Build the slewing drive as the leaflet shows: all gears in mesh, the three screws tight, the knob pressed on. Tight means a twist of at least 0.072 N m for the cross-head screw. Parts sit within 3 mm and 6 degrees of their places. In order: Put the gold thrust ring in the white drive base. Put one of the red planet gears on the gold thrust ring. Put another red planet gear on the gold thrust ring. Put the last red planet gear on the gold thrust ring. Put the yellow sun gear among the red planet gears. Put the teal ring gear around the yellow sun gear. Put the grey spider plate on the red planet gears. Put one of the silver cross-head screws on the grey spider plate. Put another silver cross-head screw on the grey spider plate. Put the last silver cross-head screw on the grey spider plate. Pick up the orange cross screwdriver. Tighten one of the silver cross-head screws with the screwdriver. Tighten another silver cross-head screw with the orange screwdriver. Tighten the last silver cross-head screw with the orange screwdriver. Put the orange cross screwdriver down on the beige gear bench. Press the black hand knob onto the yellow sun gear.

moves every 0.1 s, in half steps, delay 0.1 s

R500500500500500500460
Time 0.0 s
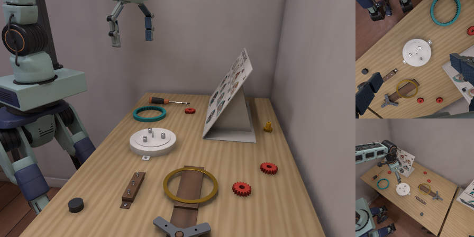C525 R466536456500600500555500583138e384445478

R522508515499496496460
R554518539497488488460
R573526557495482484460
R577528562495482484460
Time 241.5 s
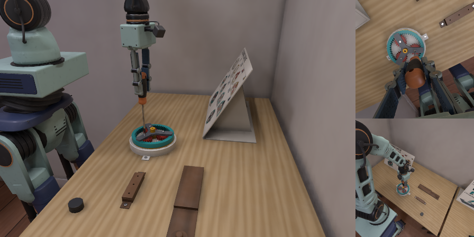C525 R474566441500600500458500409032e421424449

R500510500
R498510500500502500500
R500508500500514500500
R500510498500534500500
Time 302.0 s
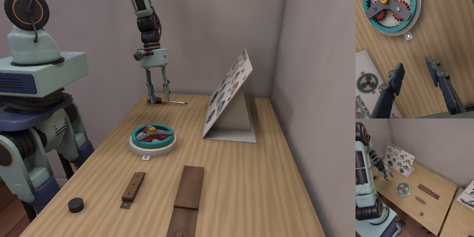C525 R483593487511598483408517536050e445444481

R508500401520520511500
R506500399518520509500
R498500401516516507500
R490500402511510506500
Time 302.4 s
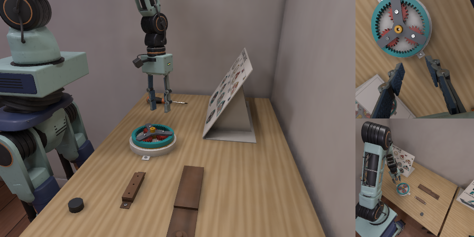C525 R484593465503600496414504551050e452441455

R481498404507506505500
R471500406
R464502403
R457504396
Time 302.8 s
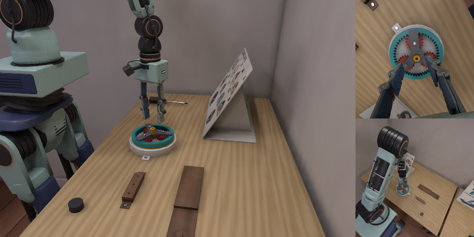C525 R479593444500600501416500554050e449440434

R449506387
R446508384
R444512384
R440514383
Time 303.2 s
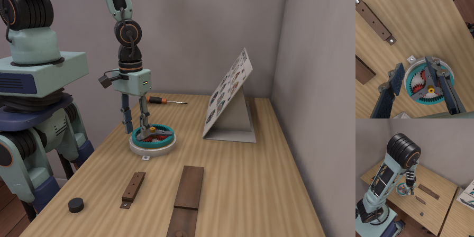C525 R468594420500600501416500554050e443439420

R440516385
R444516390
R447516400
R449516412
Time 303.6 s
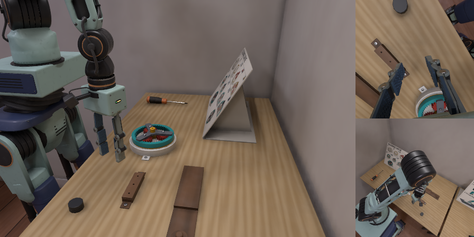C525 R455598395500600501416499554050e432442402

R456518425
R460520436
R463524444
R467526453
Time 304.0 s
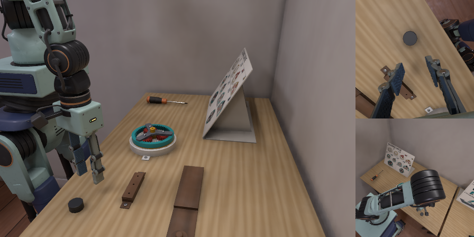C525 R445602379500600501416499554050e422447390

R472528460
R476530468
R486522480
R497512492
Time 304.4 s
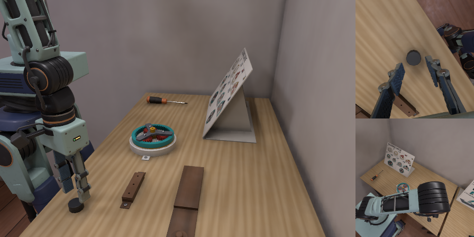C525 R439609371500600501416499554050e419452382

hold
hold
hold
R498516498500500500494
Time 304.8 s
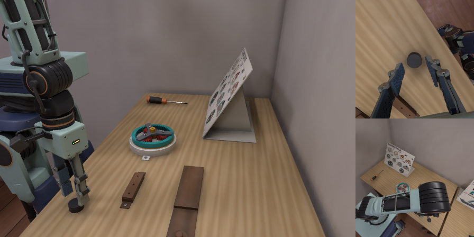C525 R439610371500600501416500554050e420454382

R497530494
R499530496
R500520498
R500510500
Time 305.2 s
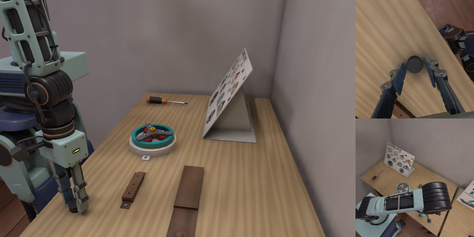C525 R439615370500600501416500554044e423458380

R500506500
hold
hold
hold
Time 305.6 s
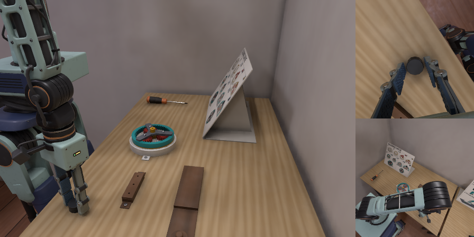C525 R439616370500600501416500554044e425459379

R500500500500500500480
hold
hold
hold
hold
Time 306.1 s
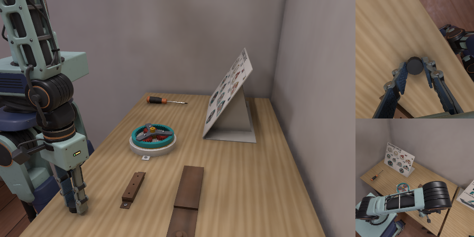C525 R439616370500600501416500554035e425459379

hold
hold
hold
R500482502
R503466504
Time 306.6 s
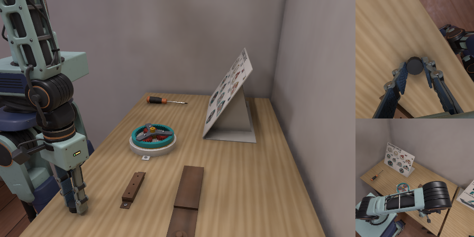C525 R439616370500600501416500554034e425459379

R503462504500496500500
R507466505500492500500
R515468514500488500500
R524470522500488500500
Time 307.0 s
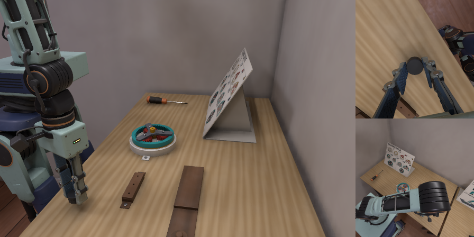C525 R440609371500600500414500552034e420453382

R539470534500490500500
R551470546500490500500
R557472557500490500500
R562476564502490500500
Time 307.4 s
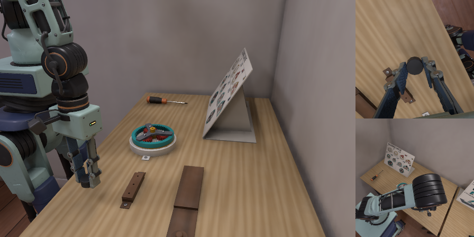C525 R448602378500600500410500544034e422447389

R562480570502490500500
R560484570500490500500
R554490572500490500500
R546494573502488500500
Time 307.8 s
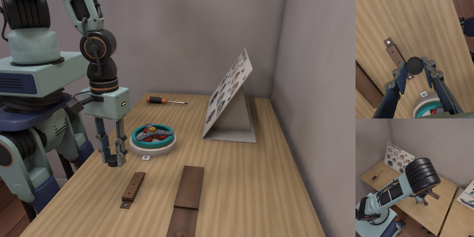C525 R461597393500600500407500538034e431444398

R539498580502488500500
R535500591500490500500
R532500600500490500500e541498558
R528500601502490500500
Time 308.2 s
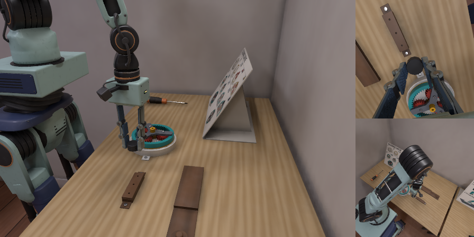C525 R471596411500600500405500530034e440443409

R526500597502490500500
R523500595502490500500
R518498586502488500500
R511498573500490498500
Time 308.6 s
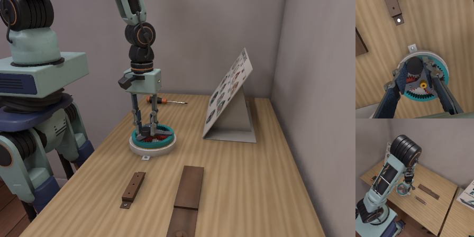C525 R477596433500600500403500522034e448443421

R508500553500494498500
R505502540
R505506526
R501510516
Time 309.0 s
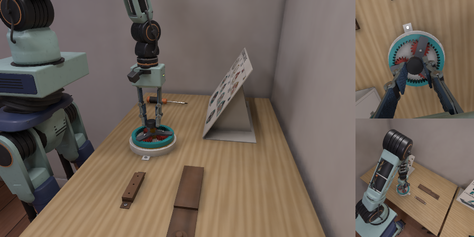C525 R479596445501600500401501517034e451443431

R500510510
R501506504
hold
hold
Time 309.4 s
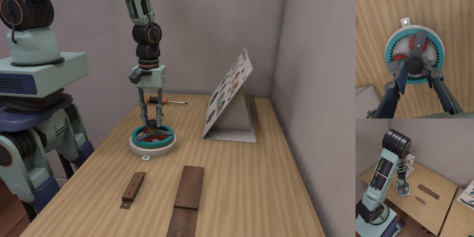C525 R479598448500600500402500517034e453444433

hold
R500506498
R500512498
R500510498
hold
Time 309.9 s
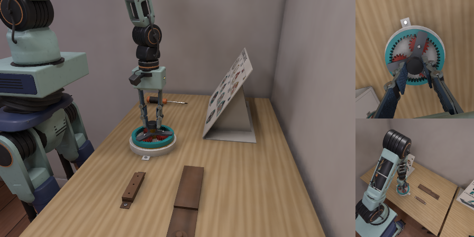C525 R479599448501600500402500517034e455445434

R500502500
hold
hold
hold
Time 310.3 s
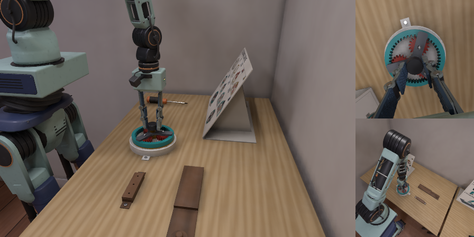C525 R479600447500600500402500517034e455446434

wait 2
R498502502
R498504502
R500506500
hold
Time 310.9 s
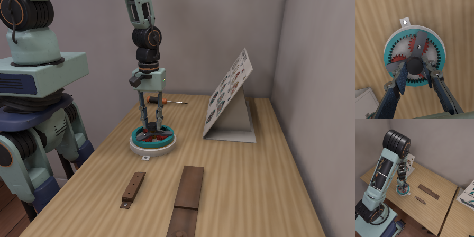C525 R479601448501600500402500517034e455446435

R500502500
hold
hold
hold
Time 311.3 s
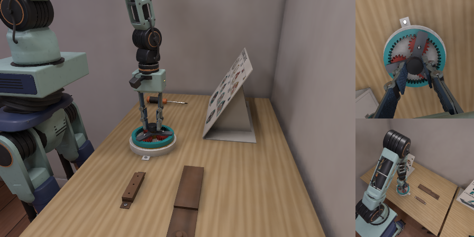C525 R479601448501600500402500517034e456446435

R500504500
R500506500
R500508500
R500508500
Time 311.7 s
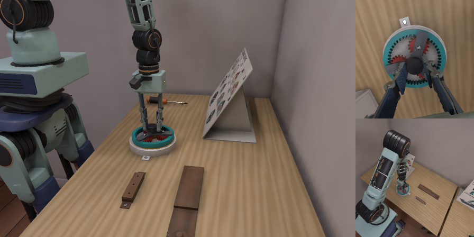C525 R479602448500600500402500517034e457447435

R500508500
R500512498
hold
hold
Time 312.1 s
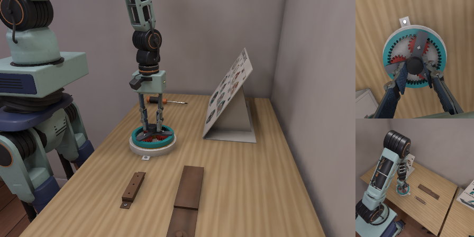C525 R479602448501600501401500517034e457447435

R500516498
R500518498
R500522498
R500524498
hold
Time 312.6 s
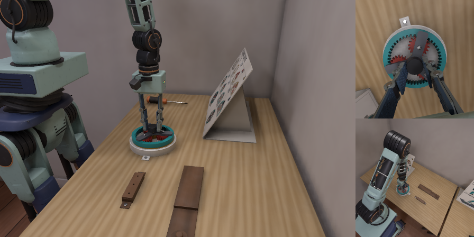C525 R479602448501600501401501517034e457447435

hold
R500518498
R500512498
R500506498
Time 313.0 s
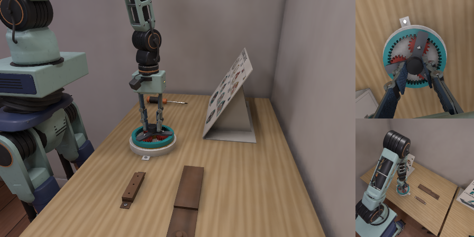C525 R479602448501600501401501517034e457447435

R500500498
R500496498
R500494500
R500494500
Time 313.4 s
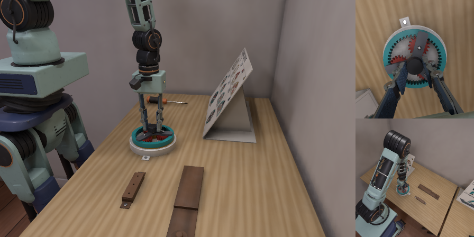C525 R479602448501600501402500517034e456447435

R500496500
hold
R500498500
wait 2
R500496500
hold
R500494500
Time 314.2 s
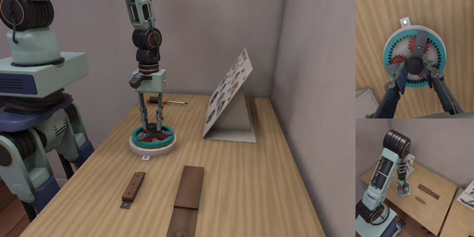C525 R479601448501600500402500517034e456446435

hold
hold
hold
R500504500
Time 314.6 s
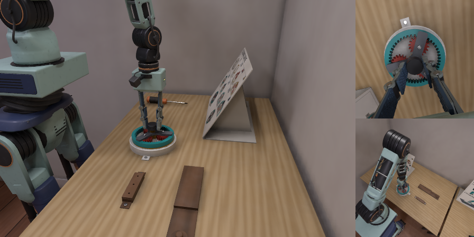C525 R479600448501600500402501517034e455446435

R500506500
R500508500
R500508500
R500508500
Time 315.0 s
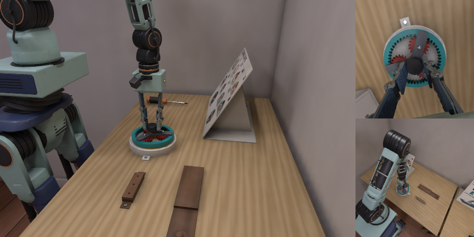C525 R479602448500600500402500517034e456446435

R500510500
R500512500
R500518500
R500524500
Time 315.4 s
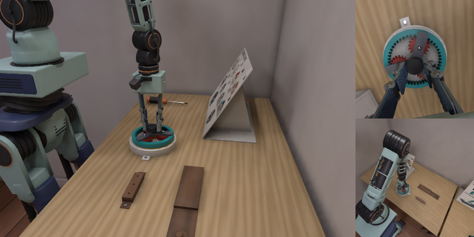C525 R479602448501600500402501517034e457447435

R500528500
hold
R500528500500500502500
hold
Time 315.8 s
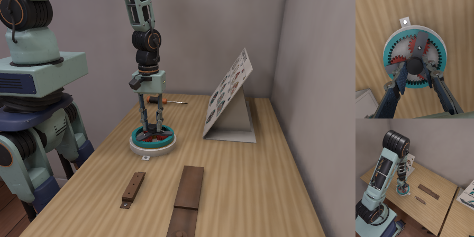C525 R479602448501600500402501517034e457447436

hold
R500520500
R500514500
R500508500
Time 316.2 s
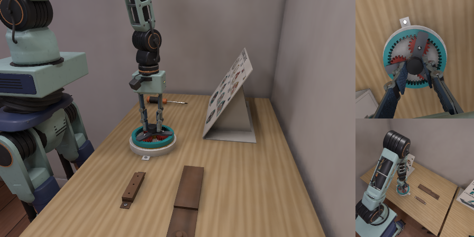C525 R479602448501600500402501517034e457447435

R500502500
R500498500
R500496500
R500496500
